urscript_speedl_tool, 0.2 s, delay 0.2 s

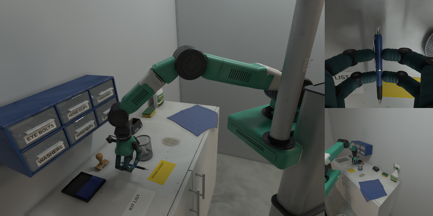R -183 546 583, 0 100 0, 38 0 92, 8, tips 18 -13 130, 18 11 130, -18 11 130, -18 -10 130. Camera 598, -4 44 90, 100 9 0

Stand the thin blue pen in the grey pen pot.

speedl(in_tool([-0.009, 0.034, -0.212, 0.10, 0.18, -0.04]), a=5)
rq_move(255)
set_thumb([0.000, 0.000, 0.000])
set_index([0.000, 0.000, 0.000])
set_middle([0.000, 0.000, 0.000])
set_ring([0.000, 0.000, 0.000])
